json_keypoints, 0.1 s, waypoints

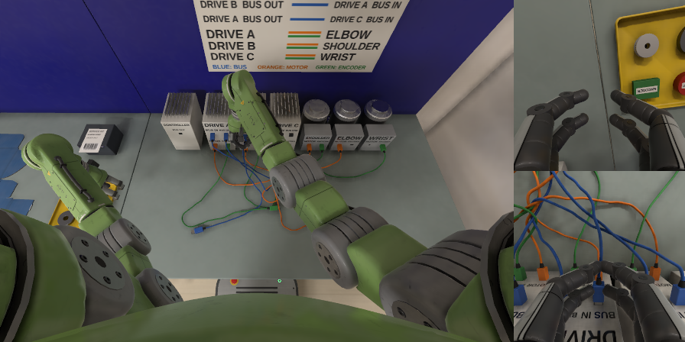R 582 50 968, 0 0 -100, -2 100 0, 0, tips 19 -2 146, 18 7 147, -18 11 146, -18 -15 146. L 394 501 943, 2 -1 -100, 18 98 -1, 28, tips 19 22 146, 18 -22 146, -18 -23 147, -18 22 146. Base. Head 0 62. Camera 96 2 1650, 47 0 -88, 0 -100 0
{"right": {"points": [582.1, 50.4, 1087.8, 582.0, 39.8, 967.8, 581.6, 59.8, 967.7], "thumb": [18.7, -2.3, 146.1], "index": [18.4, 6.8, 147.3], "middle": [-18.4, 11.3, 145.7], "ring": [-18.4, -14.7, 146.1]}, "left": {"points": [390.9, 502.6, 1063.0, 398.0, 524.8, 942.9, 389.5, 478.0, 943.2], "thumb": [18.9, 21.7, 146.4], "index": [18.4, -21.9, 146.5], "middle": [-18.4, -22.7, 146.9], "ring": [-18.4, 22.3, 146.5]}, "base": [0.0, 0.0, 0.000], "head": [0.002, 1.080]}

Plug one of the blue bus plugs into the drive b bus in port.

{"right": {"points": [590.4, 50.4, 1088.4, 591.0, 40.0, 968.5, 590.6, 59.9, 968.4], "thumb": [18.7, 27.9, 124.0], "index": [18.4, -37.5, 110.0], "middle": [-18.4, -31.5, 114.4], "ring": [-18.4, 29.3, 116.1]}, "left": {"points": [391.7, 501.6, 1062.5, 398.9, 524.2, 942.5, 390.4, 477.3, 942.6], "index": [18.4, -21.6, 147.0], "middle": [-18.4, -22.7, 147.1], "ring": [-18.4, 22.9, 146.0]}, "base": [-0.1, -0.3, 0.000]}
